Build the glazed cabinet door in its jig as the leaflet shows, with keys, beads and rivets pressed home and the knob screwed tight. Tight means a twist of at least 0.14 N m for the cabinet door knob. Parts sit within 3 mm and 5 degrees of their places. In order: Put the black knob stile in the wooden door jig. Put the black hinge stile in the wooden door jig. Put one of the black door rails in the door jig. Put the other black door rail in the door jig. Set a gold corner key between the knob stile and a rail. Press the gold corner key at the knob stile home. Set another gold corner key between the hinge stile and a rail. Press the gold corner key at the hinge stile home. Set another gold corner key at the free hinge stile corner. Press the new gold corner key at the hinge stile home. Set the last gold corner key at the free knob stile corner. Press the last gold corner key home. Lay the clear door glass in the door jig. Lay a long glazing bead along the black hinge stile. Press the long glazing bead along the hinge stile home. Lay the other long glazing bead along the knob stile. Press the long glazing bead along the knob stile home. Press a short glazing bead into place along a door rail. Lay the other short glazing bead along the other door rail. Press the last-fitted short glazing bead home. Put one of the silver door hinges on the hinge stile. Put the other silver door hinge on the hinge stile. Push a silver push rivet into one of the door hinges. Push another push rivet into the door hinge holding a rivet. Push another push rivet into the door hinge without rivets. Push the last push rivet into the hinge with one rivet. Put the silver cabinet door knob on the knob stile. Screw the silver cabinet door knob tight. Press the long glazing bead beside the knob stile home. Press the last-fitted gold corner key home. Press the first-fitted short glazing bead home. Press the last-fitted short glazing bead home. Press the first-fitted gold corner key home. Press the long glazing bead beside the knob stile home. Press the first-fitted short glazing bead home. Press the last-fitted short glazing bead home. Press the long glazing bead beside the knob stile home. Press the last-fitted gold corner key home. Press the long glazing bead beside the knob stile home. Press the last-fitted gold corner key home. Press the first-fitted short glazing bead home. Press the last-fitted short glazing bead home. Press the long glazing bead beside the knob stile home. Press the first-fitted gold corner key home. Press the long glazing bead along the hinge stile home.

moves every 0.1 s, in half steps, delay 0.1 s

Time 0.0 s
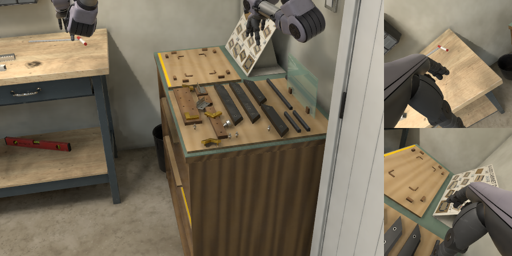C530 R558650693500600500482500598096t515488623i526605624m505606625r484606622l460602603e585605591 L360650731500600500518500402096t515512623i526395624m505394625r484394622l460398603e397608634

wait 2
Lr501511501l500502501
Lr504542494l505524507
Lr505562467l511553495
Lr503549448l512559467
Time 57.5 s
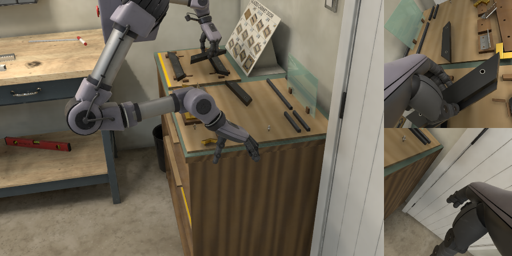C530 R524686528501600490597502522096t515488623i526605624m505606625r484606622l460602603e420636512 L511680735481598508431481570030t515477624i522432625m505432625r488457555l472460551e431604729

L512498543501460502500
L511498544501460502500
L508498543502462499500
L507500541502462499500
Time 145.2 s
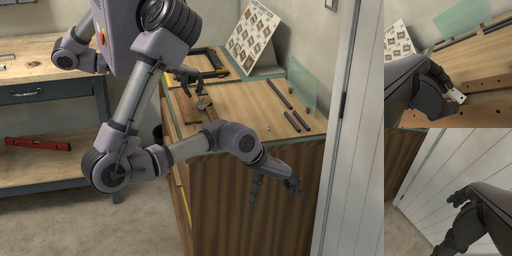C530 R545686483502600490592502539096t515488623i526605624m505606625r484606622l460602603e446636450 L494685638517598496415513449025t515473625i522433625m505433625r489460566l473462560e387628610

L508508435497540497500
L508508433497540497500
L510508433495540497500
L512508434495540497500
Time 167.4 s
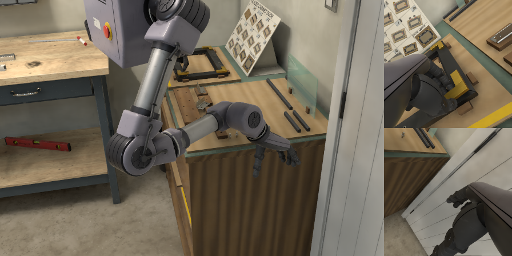C530 R550686514504600491584502554096t515488623i526605624m505606625r484606622l460602603e458636464 L477696725500600497401499484013t515467624i522439625m505439625r488458556l472461551e405624664

Lt504477491r500499500l500499500
hold
L500500500
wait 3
Lt502484495i499509497m500507497
L502504498t501495499i500503499m500502499
Lt500501500i500499500m500499500
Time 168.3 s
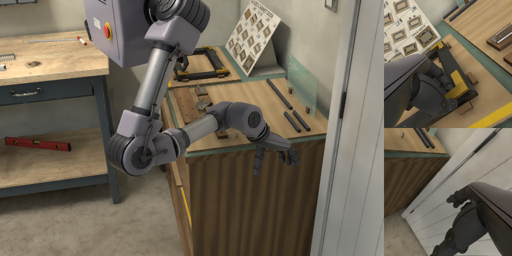C530 R550686514504600491584502554096t515488623i526605624m505606625r484606622l460602603e458636464 L477696725500600497401499484013t515467624i522439625m505439625r488457556l472460551e405624664

L502504498
Lt500500499i500499500m500499500
Li500499500m500499500
L500502500t500502500i500497500m500496500
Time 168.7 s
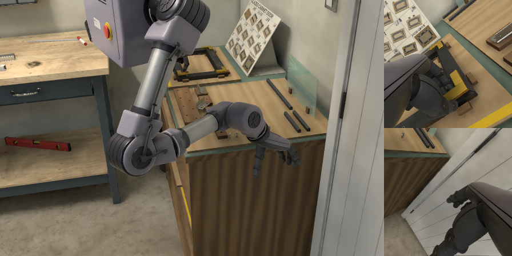C530 R550686514504600491584502554096t515488623i526605624m505606625r484606622l460602603e458636464 L477697724500600497401499484017t515470624i522438626m505438625r488457556l472460551e405624664

Lt500506500i501494500m500493500r500501503l500501503
Lt500506500i501494500m500493500r500502506l500501504
Lt500503500i501494500m500494500r500503507l500501504
Lr500502506l500501504
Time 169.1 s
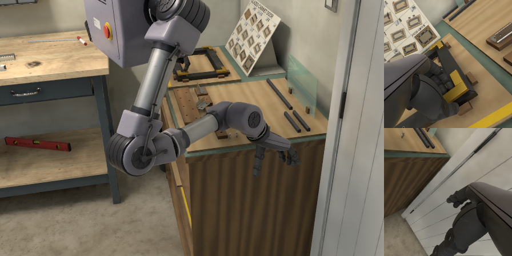C530 R550686514504600491584502554096t515488623i526605624m505606625r484606622l460602603e458636464 L477697725500600497401499484028t515475624i522433625m505432625r488459560l473461554e405624664

Lm500497501l500501504
Lr500500502l500501503
L500498500m500499501
L500494500i500501500r500500501
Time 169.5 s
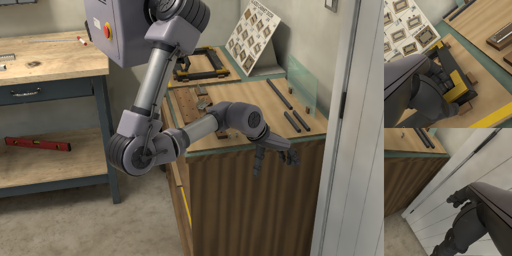C530 R550686514504600491584502554096t515488623i526605624m505606625r484606622l460602603e458636464 L477697725500600497401499484031t515475624i523430625m505430625r489460565l473462559e405624664

L500484500i500502500m500501500l500500501
L500476500500510500500m500502500
L498484502500542500500m500502500
L500494502500578498500m500502500
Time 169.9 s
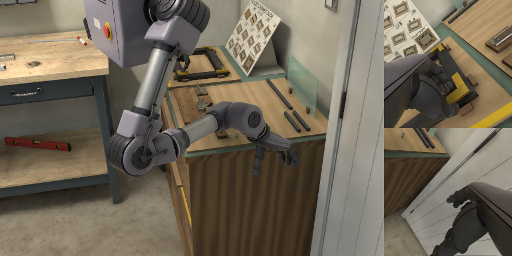C530 R550686514504600491584502554096t515488623i526605624m505606625r484606622l460602603e458636464 L477694724499600497401499490029t515475624i522432625m505430626r489460566l473462560e404622665

L502498502500600496500
L506498499500602496500
L516494484500572498500
L529490471502532500500
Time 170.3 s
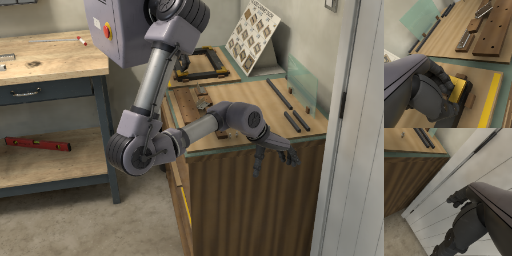C530 R550686514504600491584502554096t515488623i526605624m505606625r484606622l460602603e458636464 L477694725500600499411501547028t515475624i522432625m505432625r489460566l473462560e424623670

L519496476504508502500
L509500489
hold
hold
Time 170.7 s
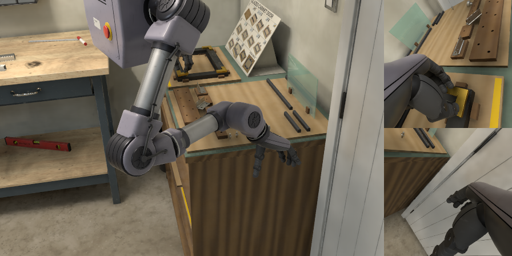C530 R550686514504600491584502554096t515488623i526605624m505606625r484606622l460602603e458636464 L481692721500600500419500559028t515475624i522432625m505432625r489460566l473462560e426625669

L500506500
L500512500
L500514500
L498514498m500499500
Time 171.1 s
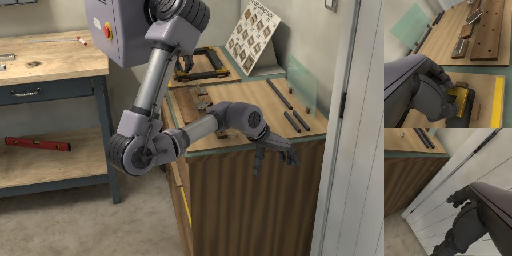C530 R550686514504600491584502554096t515488623i526605624m505606625r484606622l460602603e458636464 L481693721500600500419500558028t515475624i522432625m505432625r489460566l473462560e427625669

L498516498
L498518498
L498518498
L498518498
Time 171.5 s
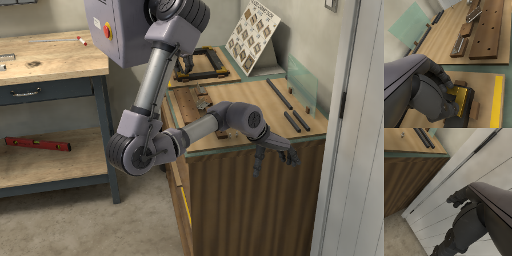C530 R550686514504600491584502554096t515488623i526605624m505606625r484606622l460602603e458636464 L481695721500600500419500559028t515474624i522431625m505431625r489460566l473462560e429625669

hold
L498518496
hold
Lt500495499i500503499m500503499r500500499l500500499
L498514496t500492499i500504500m500504499r500499498l500500498
L498494496t500495499i500503499m500502499
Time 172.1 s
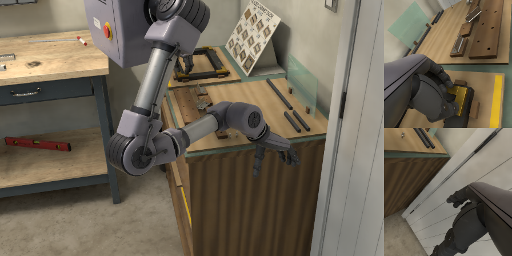C530 R550686515504600491584502554096t515488623i526605624m505606625r484606622l460602603e458636464 L481695722500600500419500559027t515473624i523430625m505433625r489460565l473462559e429625669

L503470494500498500500t500501501i500501501m500500501r500500501l500500501
L525446485500494500500t500501501i500502500m500502501
L551440472500490500500i500503501
L576448458500486500500t500496499i500503499m500502499
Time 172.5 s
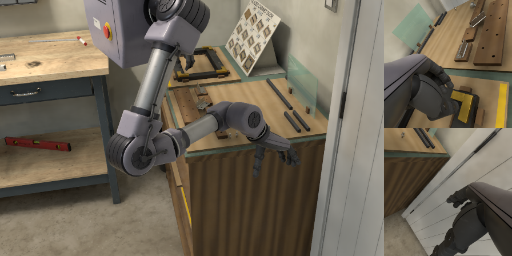C530 R550686514504600491584502554096t515488623i526605624m505606625r484606622l460602603e458636464 L484688720500600500417500556023t515471624i522433625m505435625r489460566l473462559e425625669

L589458450500484498500t501487496i499507498m500505498r500500498l500500498
L595462447500482498500t500499500i500502500m500501500r500500501l500501500
L591464448500482498500t500494498i500504499m500503499r500500499l500500499
L591464448500484500500t501489496i499507498m500506498r500500497l500500498
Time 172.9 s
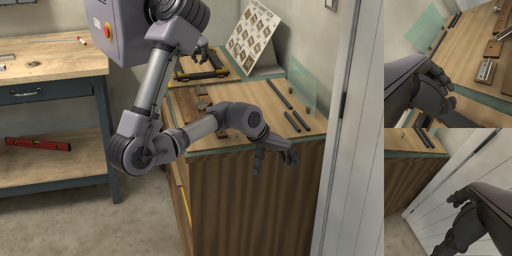C530 R550686514504600491584502554096t515488623i526605624m505606625r484606622l460602603e458636464 L500680711500600500412500548010t516463622i522438624m505439624r489460565l473462559e426629666

L595464447500484500500t499505502i500498501m500498501r500500501l500500501
L597466447500482500500r500500502
L595468447500482500500
L595468447500482500500
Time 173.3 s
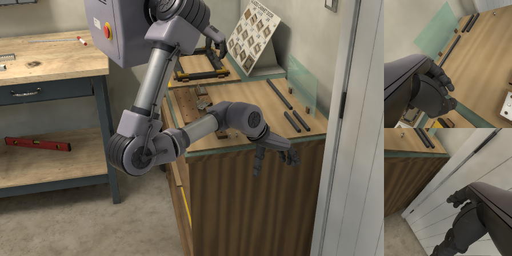C530 R550686514504599491584502554096t515488623i526605624m505606625r484606622l460602603e458636464 L521672699500600500406500535015t515468624i522437625m505437625r489460566l473463560e438636659

L595470447500482500500
L597472447500482498500
L595474445500482500500
L595476447500482500500
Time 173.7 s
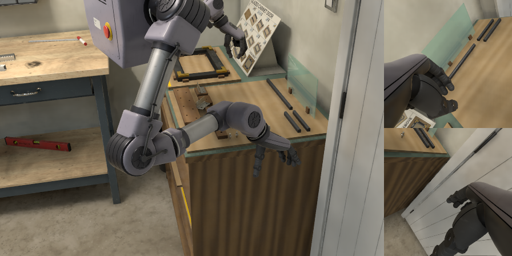C530 R550686514504599491584502554096t515488623i526605624m505606625r484606622l460602603e458637464 L538666689500600500403500524018t515470625i522437626m505437625r489460566l473463560e457640648

L599476445500482500500
L597480445502482500500
L597480445502482500500
L599482445502482500500
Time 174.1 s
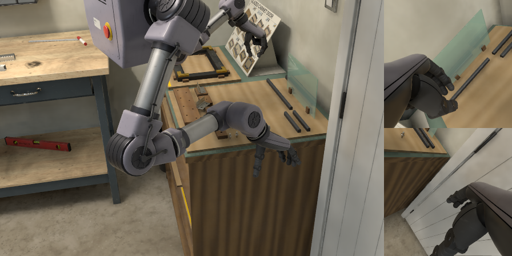C530 R550686514504599491584502554096t515488623i526605624m505606625r484606622l460602603e458637464 L560661677500600500400500510018t515470625i522437626m505437625r489460566l473463560e476638635

L599484445500482500500
L597486445500482500500
L597488445502482500500
L597488445502482500500
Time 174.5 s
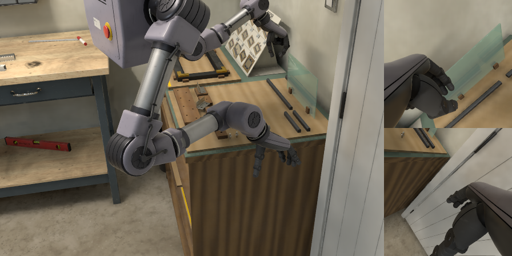C530 R550686514504599491584502554096t515488623i526605624m505606625r484606622l460602603e458636464 L581658666500600499400500497018t515470625i522437626m505437625r489460566l473463560e492631623

L593490448502482500500
L583496453502484498500
L570504462502486498500
L540518478
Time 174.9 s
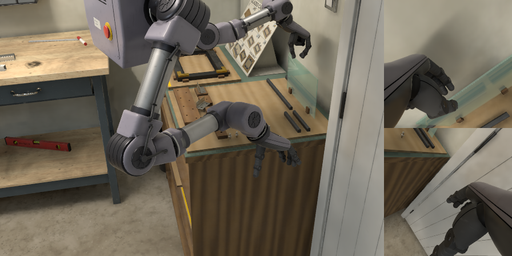C530 R550686514504599491584502554096t515488623i526605624m505606625r484606622l460602603e458636464 L599656656500600500401500485018t515470625i522437626m505437625r489460566l473463560e504619616

L517524492
L502520500
hold
hold
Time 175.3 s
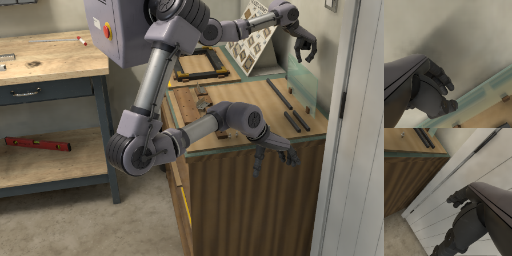C530 R550686514504600491584502554096t515488623i526605624m505606625r484606622l460602603e458636464 L603659654500600500401500483018t515470625i522437626m505437625r489460566l473463560e507615615

L500502500
L498506500
L494520499500498496500
L492536497499498494500t500496500i500503500m500501500
L492542497t500493500i499506500m500505500
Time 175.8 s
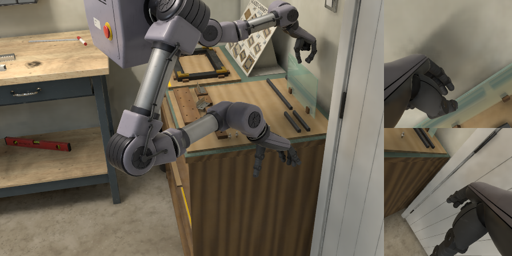C530 R550686514504600491584502554096t515488623i526605624m505606625r484606622l460602603e458636464 L603660654500600500401500483018t515470625i522437626m505437625r489460566l473463560e506617615

L498534500500500498500
L500518502t500494499i499506499m500505500
L500508500t500494500i499506500m500505500
Li499505500m500505500
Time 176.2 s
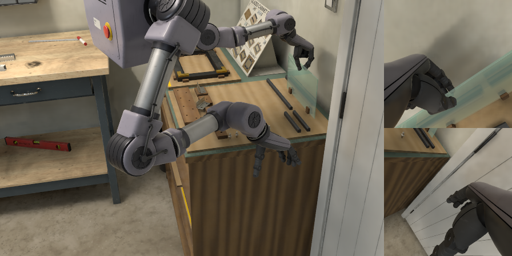C530 R550686514504600491584502554096t515488623i526605624m505606625r484606622l460602603e458636464 L602668653503600500402503482006t515463625i521443625m505442625r489460566l473463560e505619614

Lt500501500i500500499m500505500
Lt501490497i500506498m500503499l500500499
Lt504474489i499513495m500509495r500500498l500500498
Lt506461479i498520492m500515490r500500497l500500497
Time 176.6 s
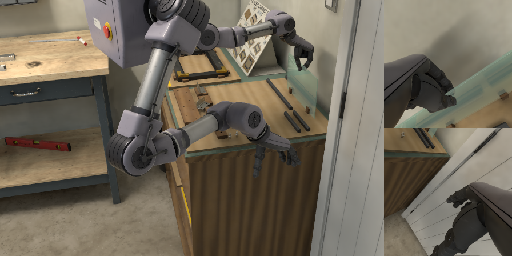C530 R550686514504600491584502554096t515488623i526605624m505606625r484606622l460602603e458636464 L602668653503600500402503482001t514462625i521446625m505446626r489460566l473463560e504619614

Lt507459475i498522489m500518488r500500497
L500496500t507459476i498523489r500500497l500500497
L500474500m500519489r500500497
L500446500r500500497l500500498
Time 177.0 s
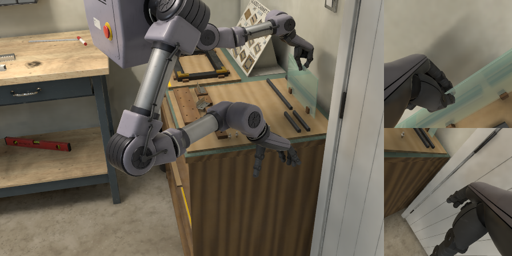C530 R550686514504600491584502554096t515488623i526605624m505606625r484606622l460602603e458636464 L602668653503600500402503482000t514459624i521446626m505446625r489460562l473463556e504619614

L500420504t508460476r500500497l500499498
L493412509
L462428524502494502500r500499497l500499498
L432448540504490504500
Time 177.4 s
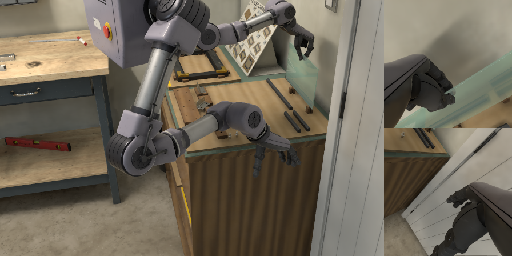C530 R550686514504600491584502554096t515488623i526605624m505606625r484606622l460602603e458636464 L601655654503600500402503482000t514458624i521446626m505446625r489460559l473462554e505619613

L407466554505488506500
L400472559505488508500i498523488m500519488r500499499l500499499
L400476561505486508500
L402478559505486508500
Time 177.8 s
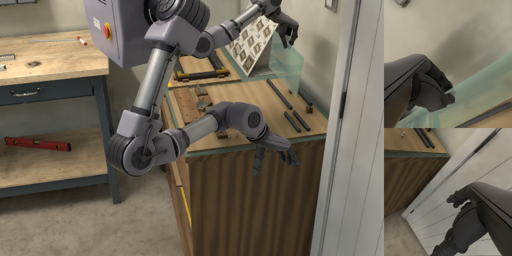C530 R550686514504600491584502554096t515488623i526605624m505606625r484606622l460602603e458636464 L584647663501600503403502475000t514458624i521446626m505446625r488458556l473461552e499627614

L411480554505488508500
L425482546505490506500
L443486534502492504500
L462490522500494504500
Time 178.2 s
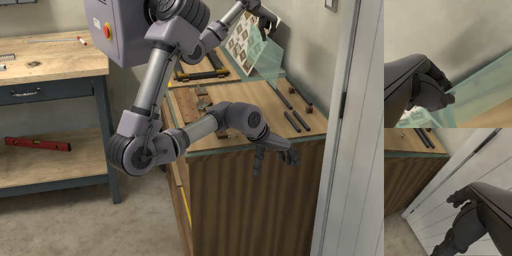C530 R550686514504600491584502554096t515488623i526605624m505606625r484606622l460602603e458636464 L566643674497600507406499466000t513458624i521446626m505446625r488458556l472461552e491633619

L481494512
hold
hold
hold
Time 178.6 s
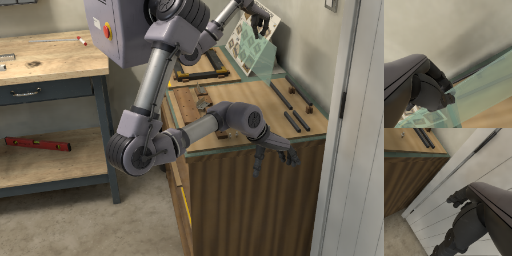C530 R550686514504600491584502554096t515488623i526605624m505606625r484606622l460602603e458636464 L561642677495600506407498464000t513458624i521446626m505446625r488458556l472461552e489635621

B500501500
B500508500
B501521500
B502536500
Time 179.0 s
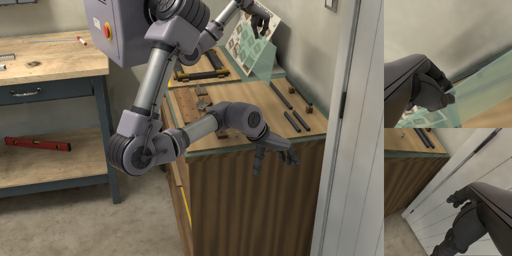C530 R550686514504599491584502554096t515488623i526605624m505606625r484606622l460602603e458636465 L560642677495600506407498464000t513458624i521446626m505446625r488458556l472461552e488634622

B502549500
B502559499
B502563499
L500496502t509460477r500499500l500499499 B502561499
